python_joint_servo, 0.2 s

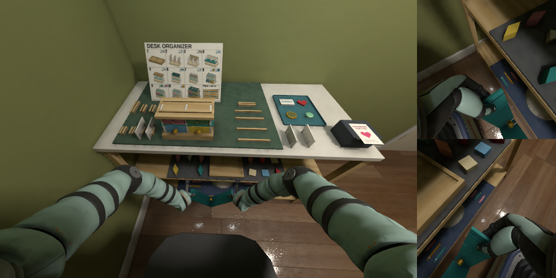R joints 64 16 -133 64 39 -33 -126, 401 -107 497, 31 62 -72, 2 -76 -65, 1, tips 13 32 104, 18 45 105, 3 46 105. L joints 62 17 -129 65 37 -39 -125, 401 107 497, 36 -60 -71, -3 -77 63, 1, tips 12 -32 104, 17 -45 105, 4 -46 105. Torso joints 217. Base. Camera 157 3 1334, 62 3 -78, 4 -100 -1
right.servo_j([1.122, 0.273, -2.316, 1.122, 0.687, -0.583, -2.207])
right.gripper.move(0.001)
right.move_thumb(0.013, 0.032, 0.104)
right.move_index(0.018, 0.045, 0.105)
right.move_middle(0.003, 0.046, 0.105)
left.servo_j([1.077, 0.290, -2.244, 1.129, 0.638, -0.681, -2.174])
left.gripper.move(0.001)
left.move_thumb(0.012, -0.032, 0.104)
left.move_index(0.017, -0.045, 0.105)
left.move_middle(0.004, -0.046, 0.105)
torso.move(0.217)
base.move(0.000, 0.000, 0.000)

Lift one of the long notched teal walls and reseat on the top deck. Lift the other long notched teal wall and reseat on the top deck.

right.servo_j([1.112, 0.262, -2.322, 1.101, 0.697, -0.566, -2.220])
right.gripper.move(0.000)
right.move_thumb(0.015, 0.047, 0.098)
right.move_index(0.018, 0.037, 0.102)
right.move_middle(0.003, 0.040, 0.103)
left.servo_j([1.066, 0.279, -2.250, 1.106, 0.644, -0.664, -2.185])
left.gripper.move(0.000)
left.move_thumb(0.014, -0.047, 0.098)
left.move_index(0.017, -0.037, 0.102)
left.move_middle(0.004, -0.040, 0.101)
torso.move(0.224)
